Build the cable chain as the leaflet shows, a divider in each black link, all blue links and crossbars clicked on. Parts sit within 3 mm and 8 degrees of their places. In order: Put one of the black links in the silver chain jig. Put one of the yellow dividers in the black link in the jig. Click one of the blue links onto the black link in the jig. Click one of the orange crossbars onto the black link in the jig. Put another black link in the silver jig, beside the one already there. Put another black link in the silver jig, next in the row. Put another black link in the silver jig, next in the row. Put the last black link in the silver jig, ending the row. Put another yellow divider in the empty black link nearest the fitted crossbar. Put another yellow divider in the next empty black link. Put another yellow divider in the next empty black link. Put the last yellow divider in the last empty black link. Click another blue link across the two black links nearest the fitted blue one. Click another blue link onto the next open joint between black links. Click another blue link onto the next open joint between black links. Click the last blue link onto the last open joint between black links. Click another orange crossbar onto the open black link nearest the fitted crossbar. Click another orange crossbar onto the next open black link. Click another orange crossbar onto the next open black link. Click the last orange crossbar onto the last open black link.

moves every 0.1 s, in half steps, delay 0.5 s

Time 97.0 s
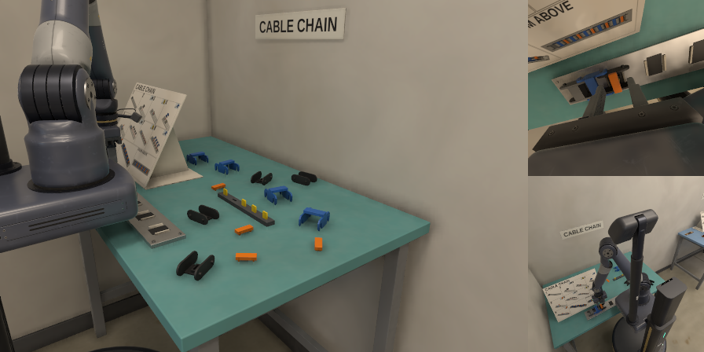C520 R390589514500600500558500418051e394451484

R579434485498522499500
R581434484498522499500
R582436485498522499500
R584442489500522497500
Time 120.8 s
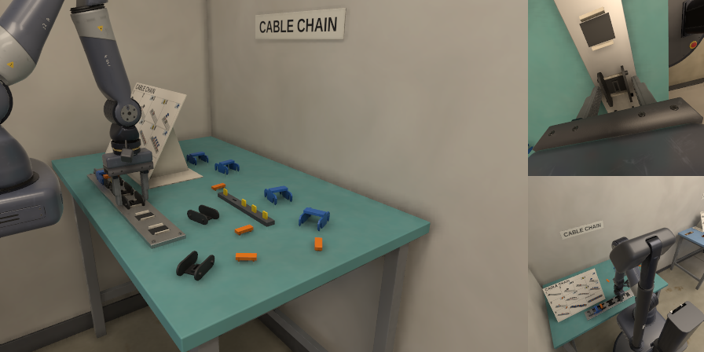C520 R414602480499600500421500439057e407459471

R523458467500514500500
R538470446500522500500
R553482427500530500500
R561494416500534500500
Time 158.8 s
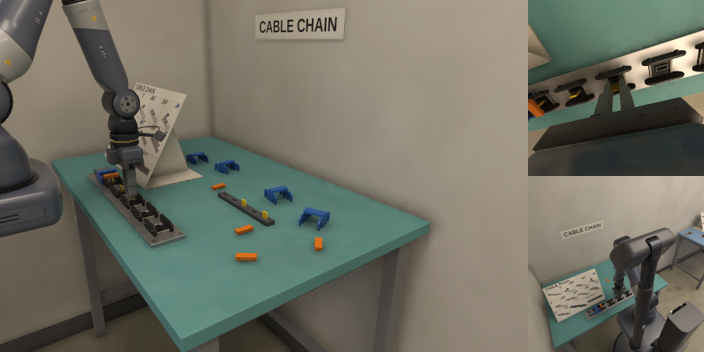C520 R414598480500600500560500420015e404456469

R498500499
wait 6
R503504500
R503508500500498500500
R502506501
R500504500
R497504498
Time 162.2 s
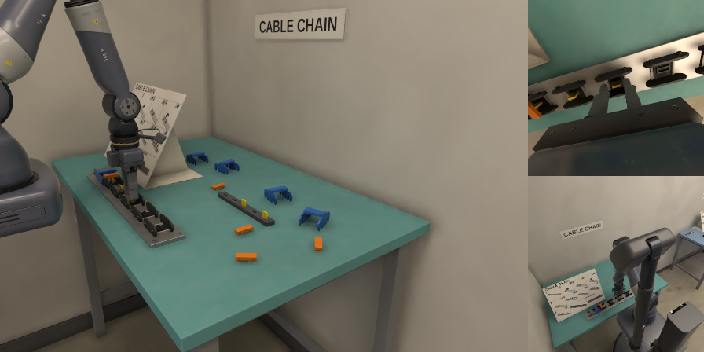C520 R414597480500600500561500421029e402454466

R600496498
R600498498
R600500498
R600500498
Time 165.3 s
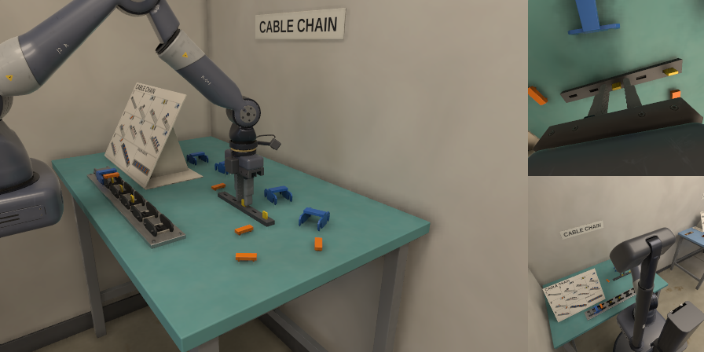C520 R486603480500600500561500420029e436480458

hold
hold
hold
R498488499
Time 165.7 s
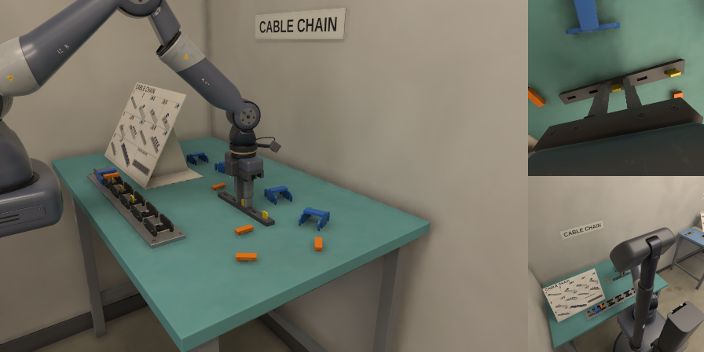C520 R486604480500600500561500420029e436480458

R498478499
R498466499
R496458499
R485448496
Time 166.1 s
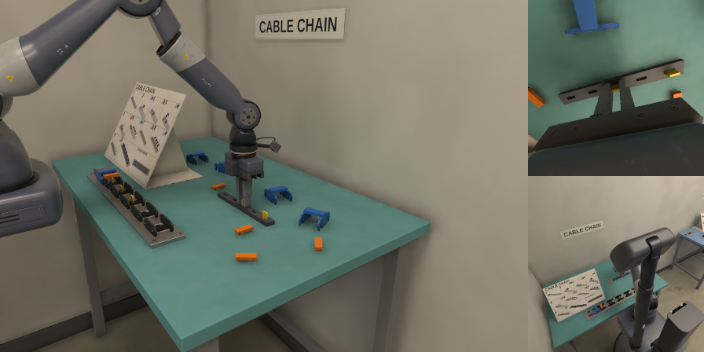C520 R486604480500600500561500420015e436480458

R469446491
R443456482
R421472475
R408484473
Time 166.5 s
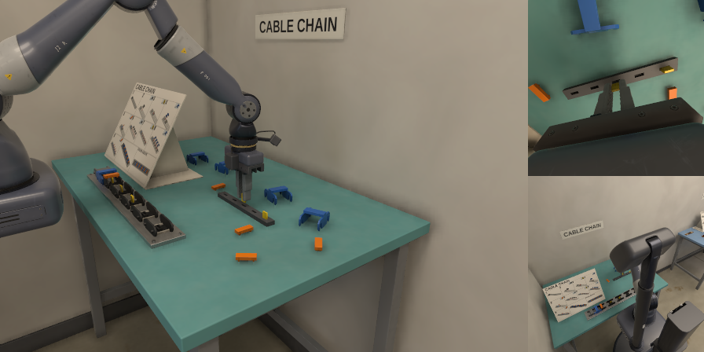C520 R486597480500600500561500420015e433476457

R402492471
R403498472
R405500470
R402500471
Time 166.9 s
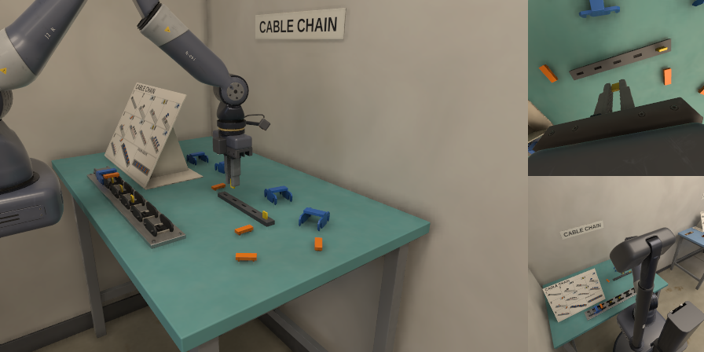C520 R472588476500600500561500420015e424465454

R402500471
R406504471
R413510472
R433520479
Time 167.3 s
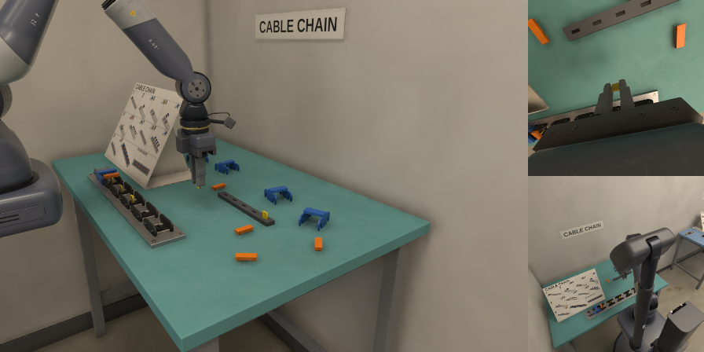C520 R454587470500600500561500420015e414456452

R455530486
R479534494
R494532498
R498528499
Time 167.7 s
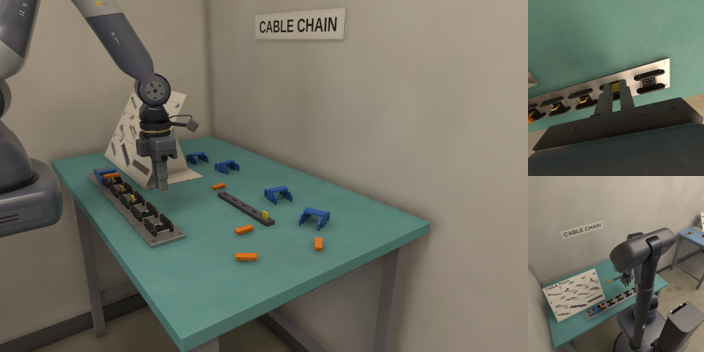C520 R434588464500600500561500420015e406450450

R500520500
R500512500
R501506498
hold
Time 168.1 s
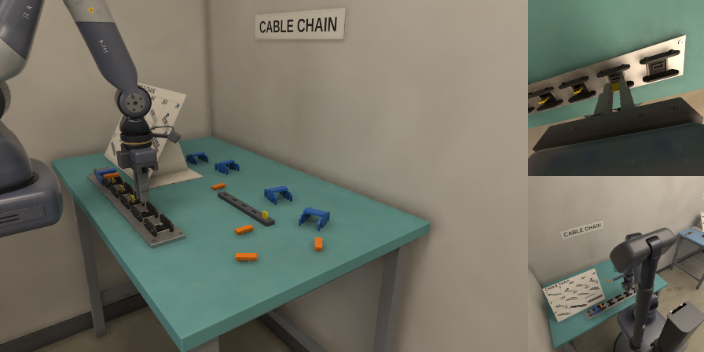C520 R427596462500600500561500420015e411454453

hold
hold
hold
hold
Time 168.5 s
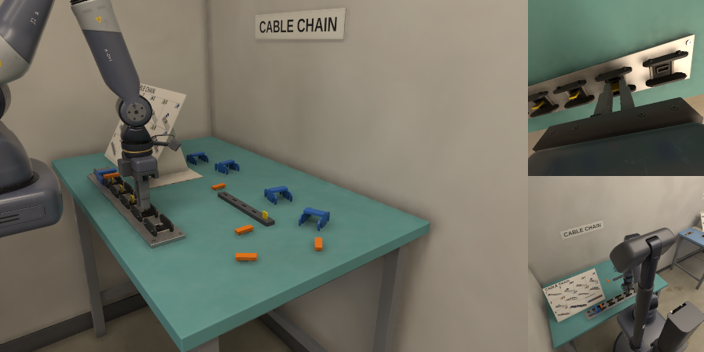C520 R428599462500600500561500420015e414456455

R499504502
R500508503
R502508501
R500506500
R497504498
R494504495
R495508496
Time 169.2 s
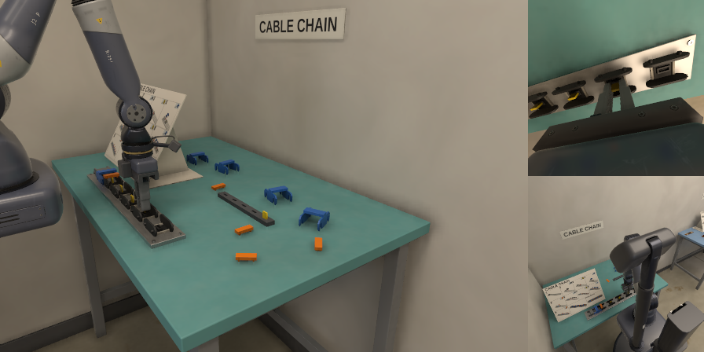C520 R428600463500600500561500420015e415457455

R500510500
R500506500
R501502498
R501502498
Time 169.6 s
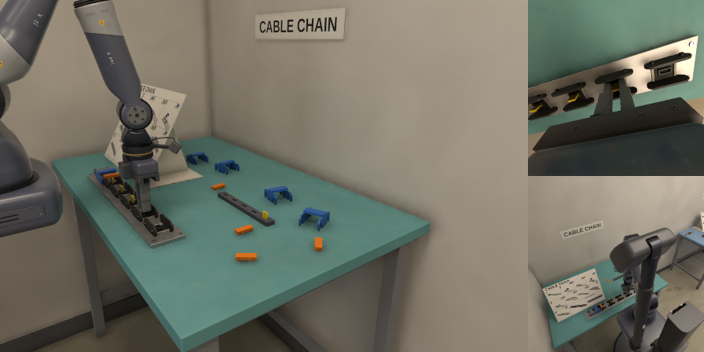C520 R427600462500600500561500420015e415458455

hold
hold
R500500500
R500498500500500500514
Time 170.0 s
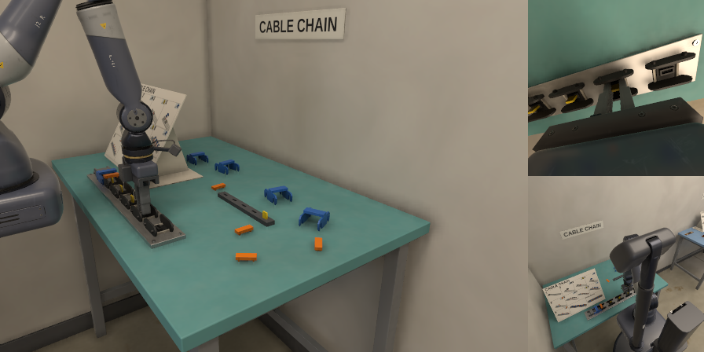C520 R427602463500600500561500420015e417459456

hold
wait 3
R498492499
R498482499
R500472497
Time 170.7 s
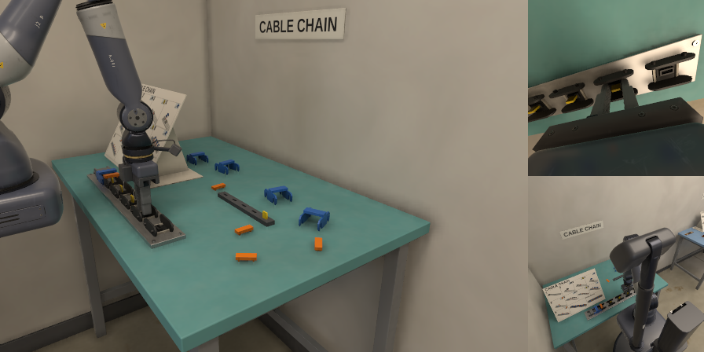C520 R427601463500600500561500420029e417459456

R504464498
R516460499
R533462500
R561472499
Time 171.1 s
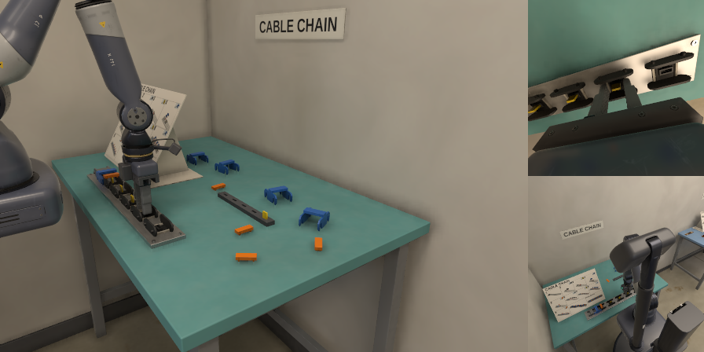C520 R427600463500600500561500420029e415457455

R585482497
R595492497
R600498498
R602500497
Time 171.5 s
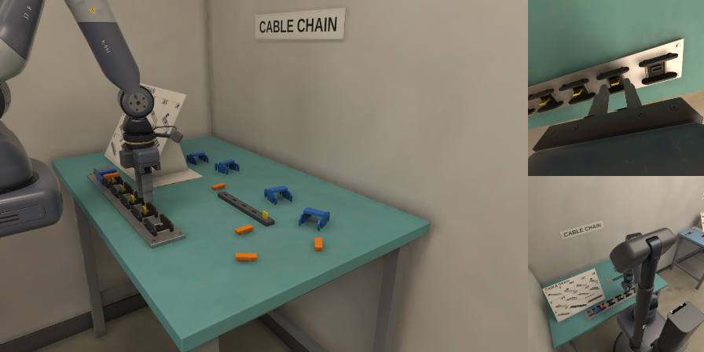C520 R431591463500600500561500420029e409452451

R601500496
R601500496
R598500497
R600498498
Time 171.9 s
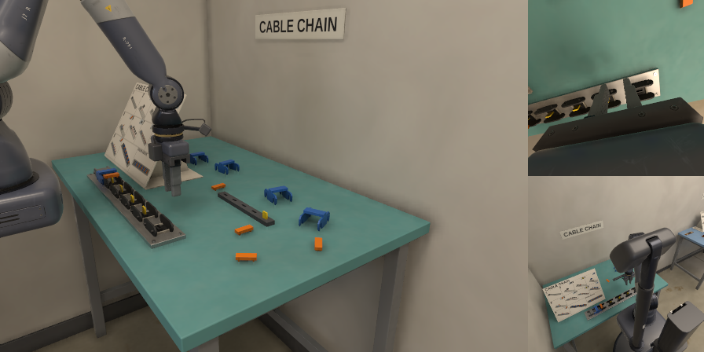C520 R452589462499600500561501420029e415455448

R600500498
R595504497
R588508497
R566516500
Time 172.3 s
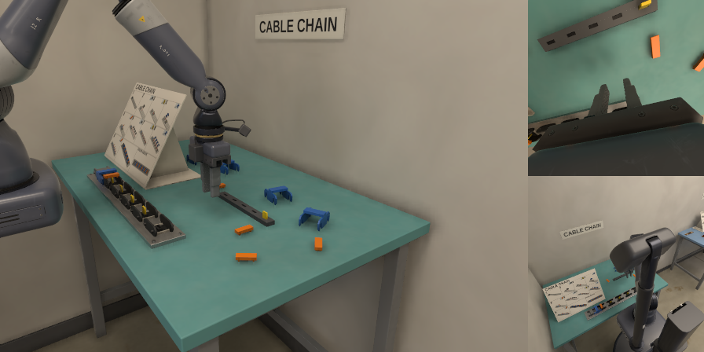C520 R474589462499600500561501420029e425463447

R541524499
R520522497
R506516499
R497508500
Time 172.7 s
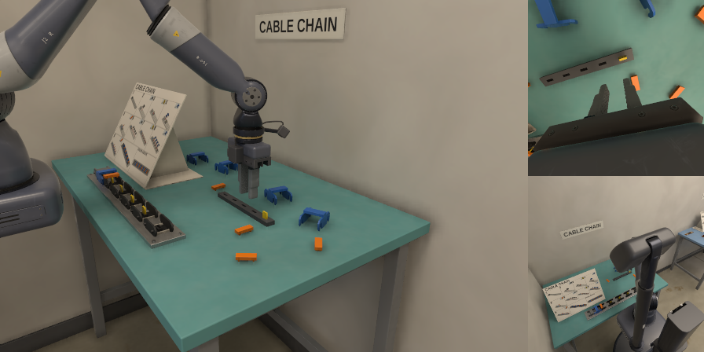C520 R495590462499600500561501420029e435474446

R497504500
hold
hold
hold
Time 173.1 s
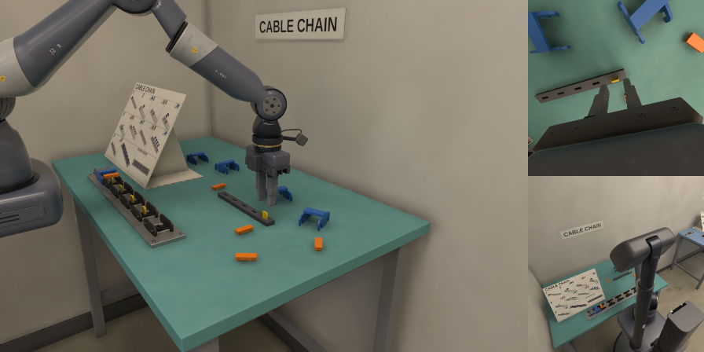C520 R501595462499600500561500420029e440480446

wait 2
R496510499
R496522499
R497528500
R497526500
R498520499
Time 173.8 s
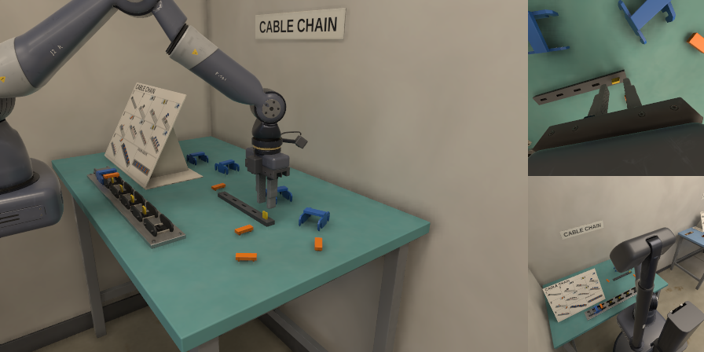C520 R501596462499600500561500420029e440480447

R498514499
hold
R498502499
R498500499500498500471
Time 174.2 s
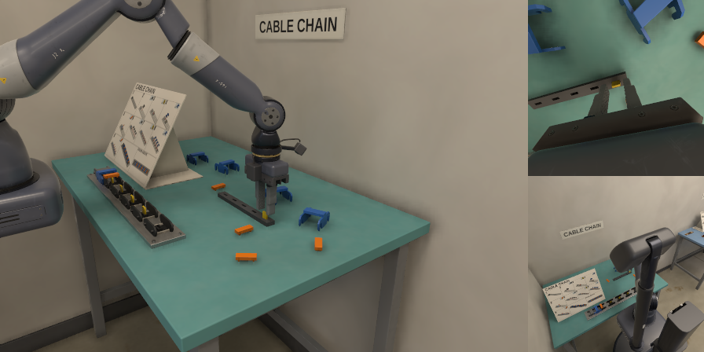C520 R501602462499600500561500420029e441484447

hold
hold
hold
R498496499
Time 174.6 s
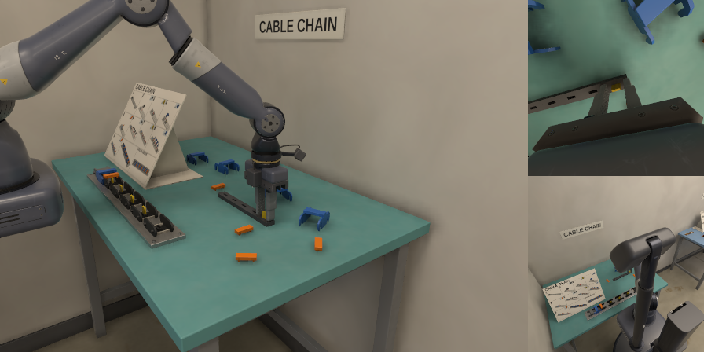C520 R501604462499600500561500420029e442485447

R498488499
R498478499
R498466499
R496456499
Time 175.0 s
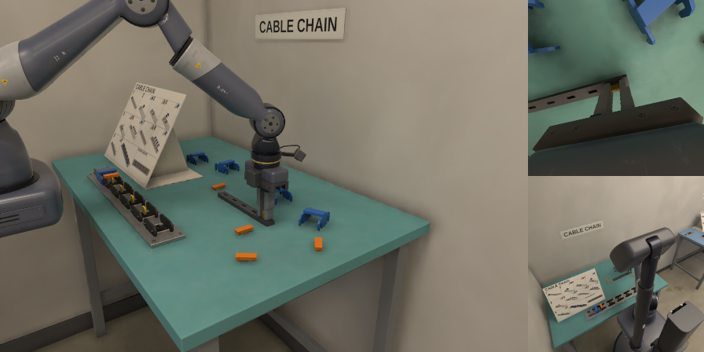C520 R500604462499600500561500421015e442485447

R485448496
R469448491
R442456484
R420470477
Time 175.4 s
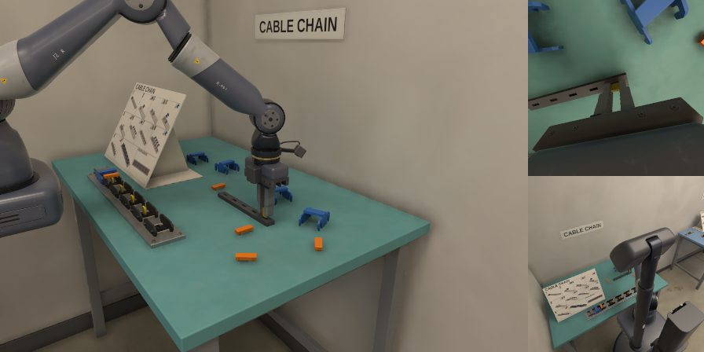C520 R501600462499600500561500421015e441482447

R408484475
R402494473
R401498472
R403500472500502500500
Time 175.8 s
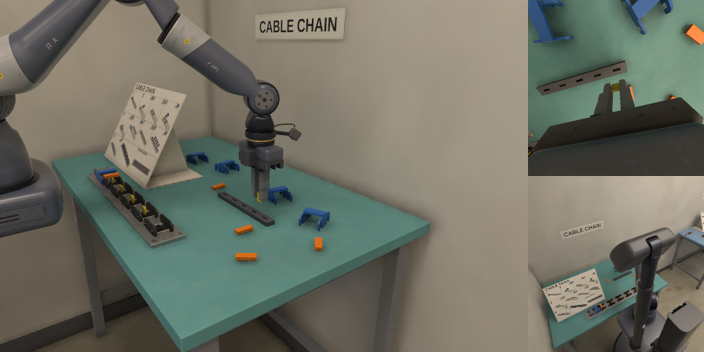C520 R494589460500600500561500421015e434472445

R402500473
R401500472
R405504473
R411510475
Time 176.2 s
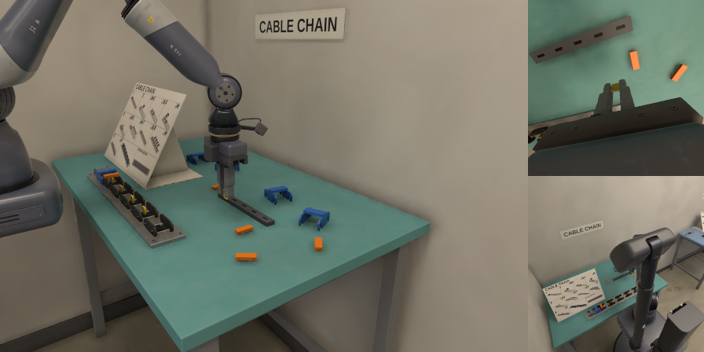C520 R473587454500600500561500421015e423460442

R432520481
R455530486
R479534494
R494534498
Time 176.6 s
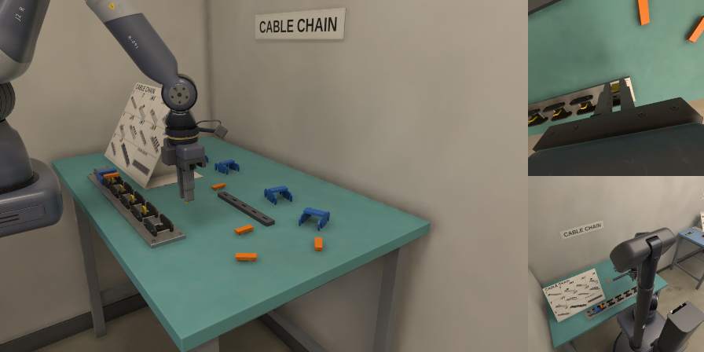C520 R452588448500600500561500420015e414453440

R498526499
R500520500
R500512500
R500506500
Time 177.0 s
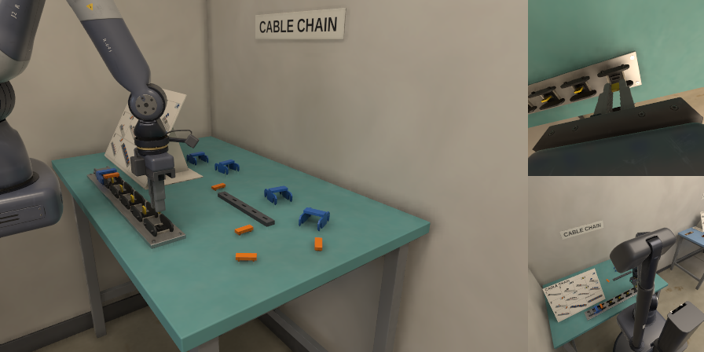C520 R441595445500600500561500420015e416454439

hold
hold
hold
hold
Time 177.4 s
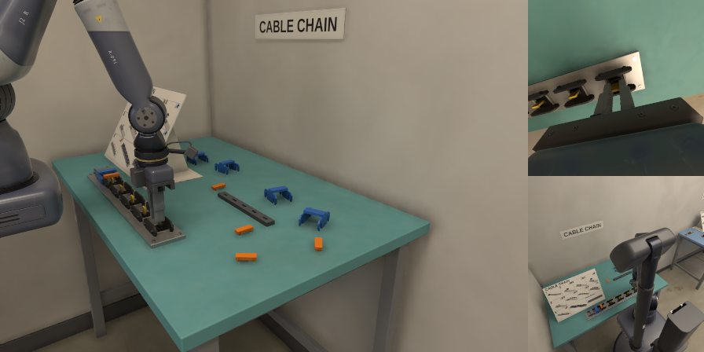C520 R441599445500600500561500420015e420458440

hold
R500504500
R502508501
R502508501
R500506500
R497504498
R494504495
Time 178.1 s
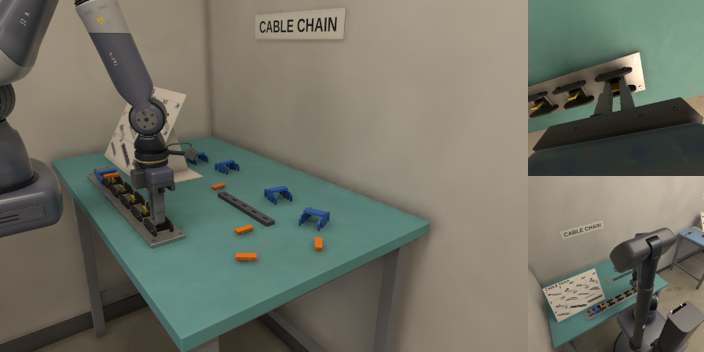C520 R441599445500600500561500420015e421458440

R497506498
R500506500
R500506500
R500504500
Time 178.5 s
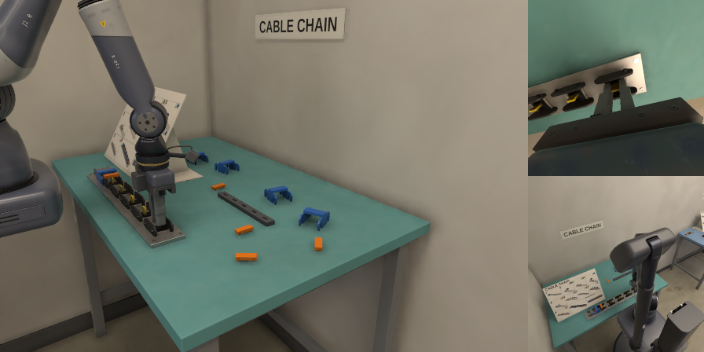C520 R441600445500600500561500420015e422459441

R500502500
hold
hold
hold
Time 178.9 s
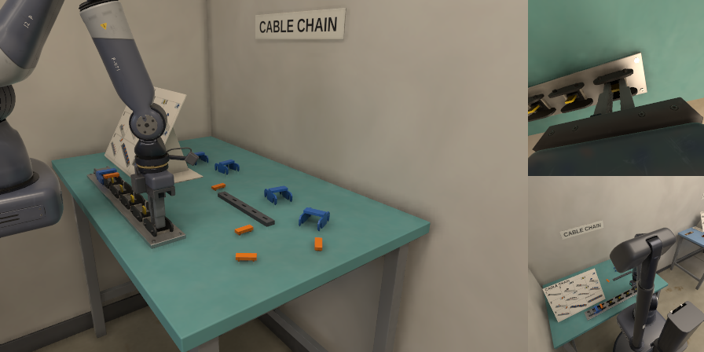C520 R441602445500600500561500420015e423460441

R500500500500498500514
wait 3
R498498499
R498490499
R500480500
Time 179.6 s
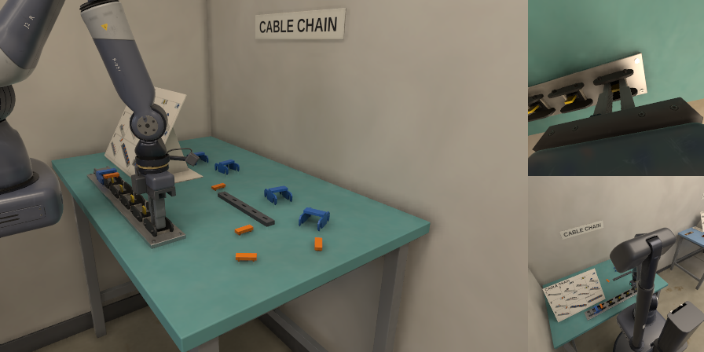C520 R441602445499600500561500421029e423460441

R500470500
R503462500500500500537
R516460502500498500500
R536462505500496500500
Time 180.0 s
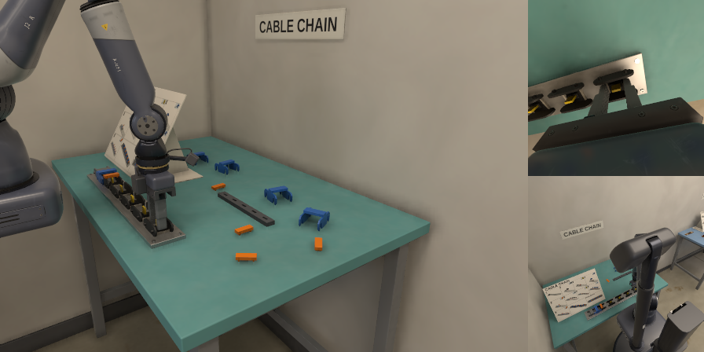C520 R441601445500600500561500421029e423460441

R566472510500492500500
R590482513500488500500
R602492517500486500500
R607498518500486500500
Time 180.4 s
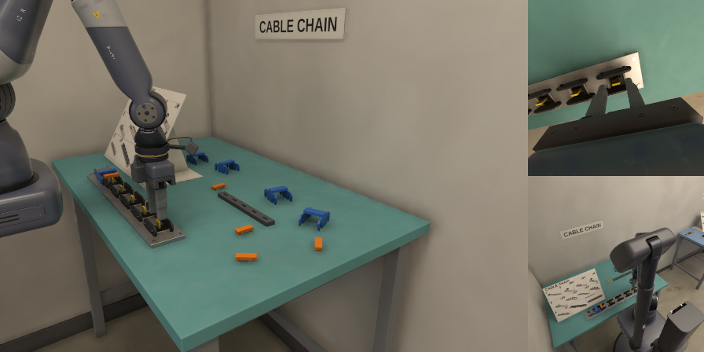C520 R443593445500600500562500421044e416454439

R607500518500486500500
R608500517500486500500
R603500516501486498500
R603500516501486498500
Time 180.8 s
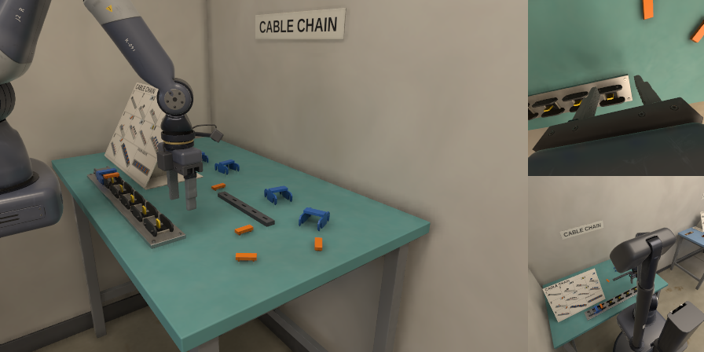C520 R463589449499600500569500427066e419457440

R605498517501486498500
R605498517500488497500
R605498517500488497500
R605500517500486500500
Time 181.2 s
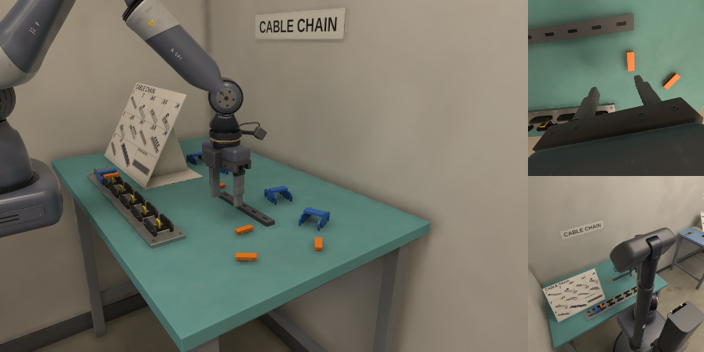C520 R484589453499600500576501434066e430466441

R603504516500486500500
R596508515500488497500
R572514512500492497500
R547522508501494498500
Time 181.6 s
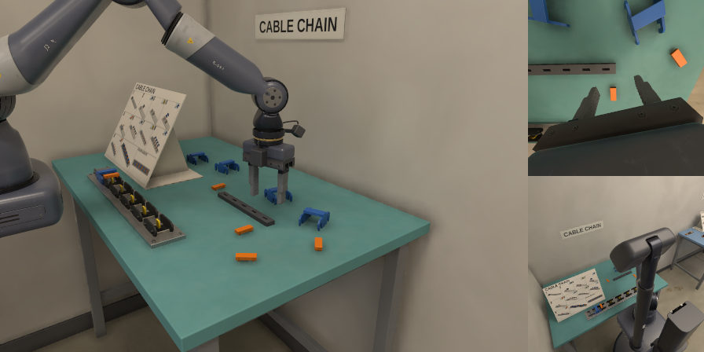C520 R508589457499600500582500442066e440481443

R523520503
R507516500
R500508500
hold
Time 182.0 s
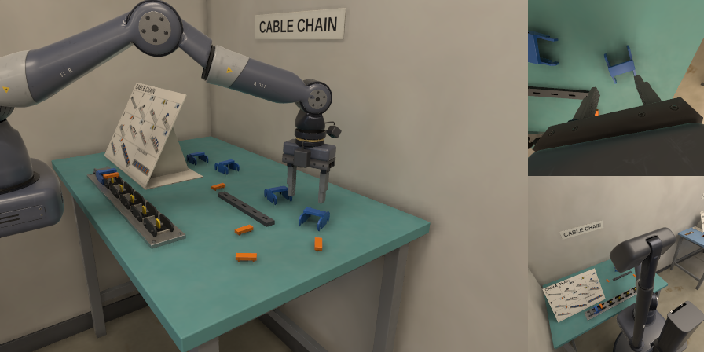C520 R529592460499600499587501451066e450503445

hold
hold
hold
hold
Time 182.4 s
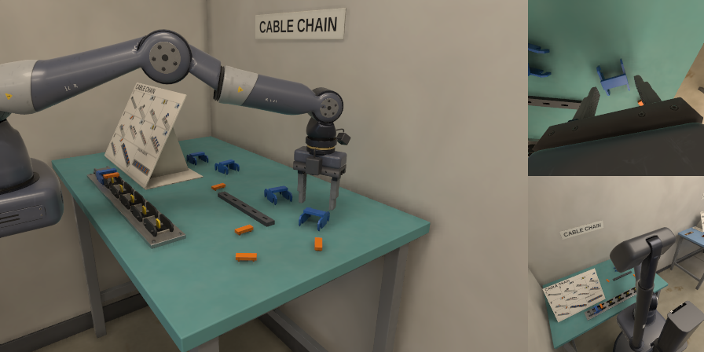C520 R531596461499600500587501451066e452511445

hold
R496512502
R493526502500498500500
R493534502
R497532500
R497522500
R498510499
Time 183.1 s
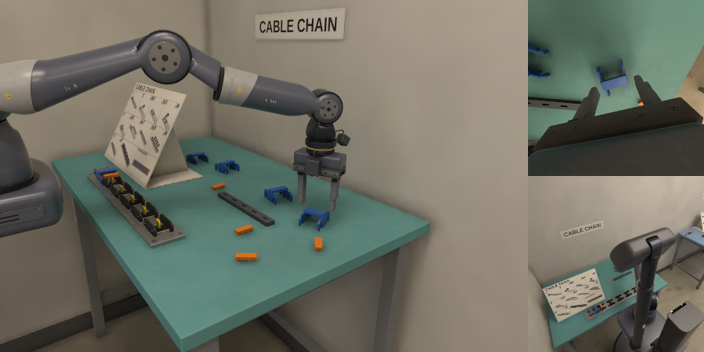C520 R531597461499600500587501451066e452511445

R498502499
hold
R497498500501500498460
R499496502501500498460
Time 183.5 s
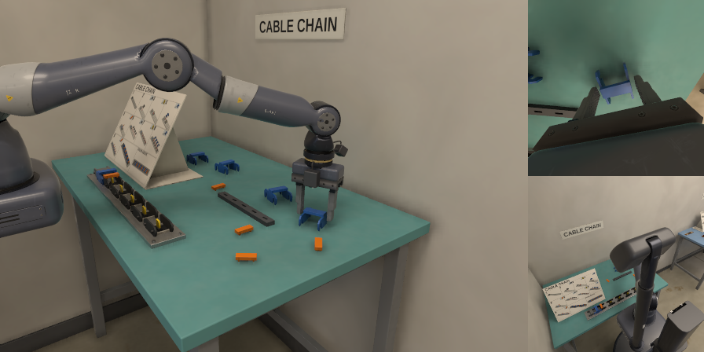C520 R530604461499600500588501452066e453515446

R498498499500500500460
R498500499500500500460
R498500499500500500490
R498500499498500499490
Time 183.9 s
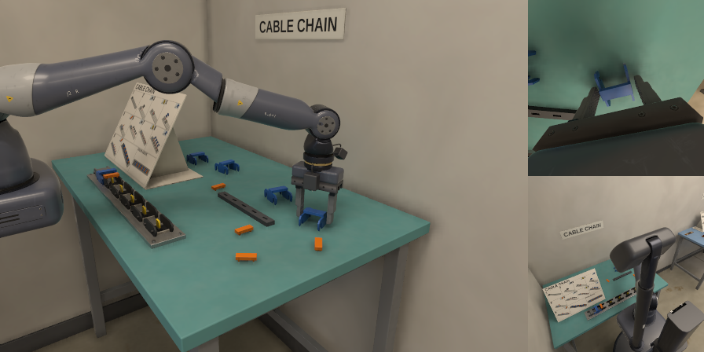C520 R530604461499600500588501452063e453514445

R498498499498500499490
R498488499
R498476499
R497458500
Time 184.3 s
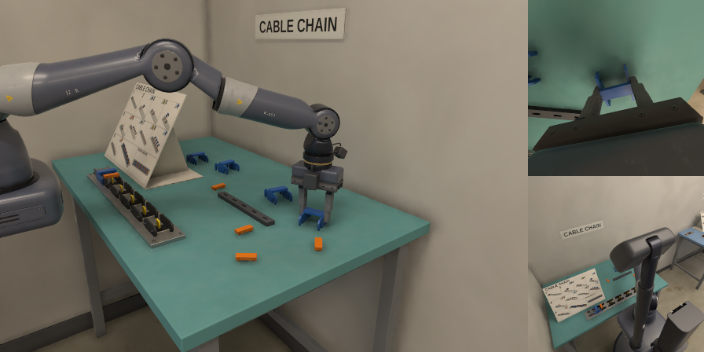C520 R530604461499600501588501452051e453515445

R494446501
R484442505500496500500
R467444510502490501500
R440456520500484500500
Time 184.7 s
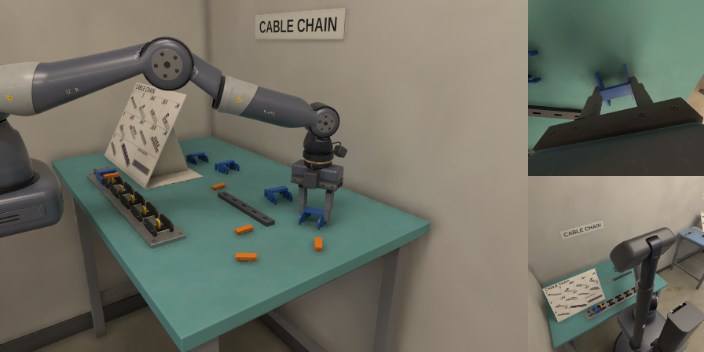C520 R530602461500600500588500452051e452512446

R417472527499480502500
R403484532499478502500
R400494532500476500500
R399498534502476501500
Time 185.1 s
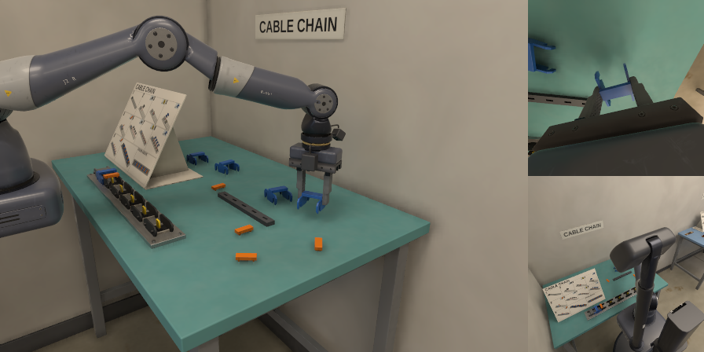C520 R527590463500600500589500455051e449500446

R400498532500476503500
R400498532499476502500
R400498532500476500500
R397498533502476501500
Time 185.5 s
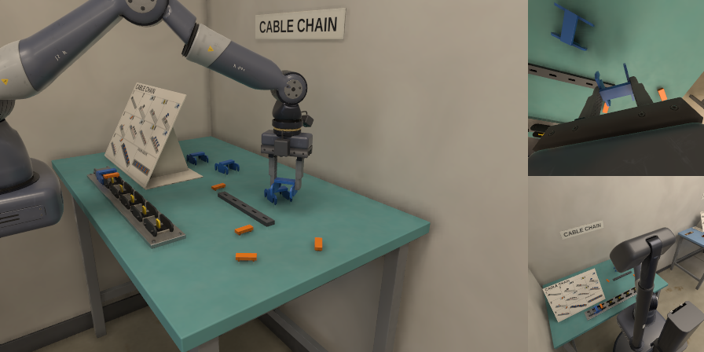C520 R504586470500600500596500473051e439480450

R401498531502478501500
R403498532500478500500
R402498533500476500500
R402498533500476503500
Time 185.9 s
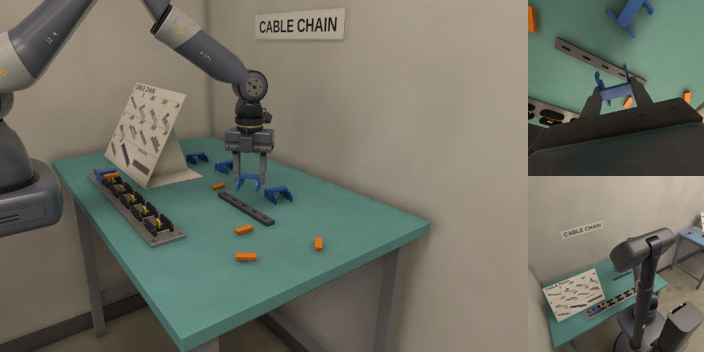C520 R485586476500600500599500489051e428468454

R400498532500476503500
R403498532500476500500
R403500532500476500500
R403500532502476501500
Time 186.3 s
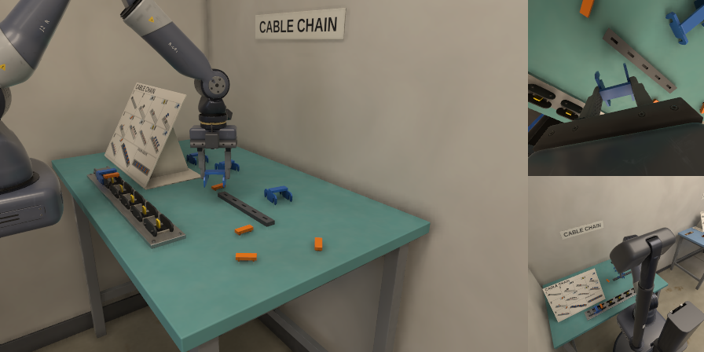C520 R460586484500600500600500509051e417460458

R399498534502476501500
R400498532502476501500
R403498532502478501500
R403500532500478503500
